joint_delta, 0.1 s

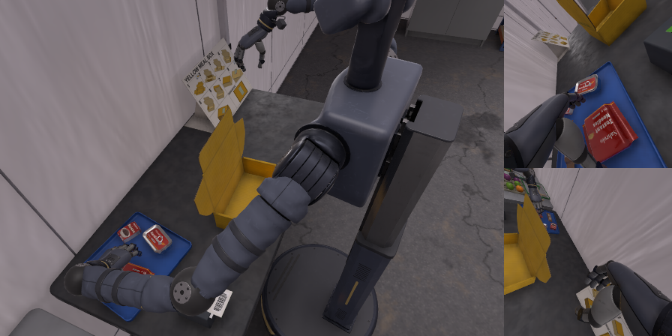R joints 128 67 -124 110 -69 52 172, 501 -260 1151, -5 2 -100, 72 70 -2, 45, tips 15 17 124, 21 77 125, 4 77 125, -12 77 121, -28 79 109. L joints 27 54 -26 53 100 -74 -105, 499 487 828, 14 3 -99, -25 97 0, 96, tips 15 21 118, 21 -115 119, 4 -116 120, -12 -116 116, -28 -113 96. Torso joints 779. Base. Camera -77 636 1759, 38 -56 -73, -85 -53 -3

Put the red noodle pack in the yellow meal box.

R500500500500500500500499t500500500m500499500r500500500 L511475496451491505466500t500500500i500500500m499500500r500500500l500500500 B500500500
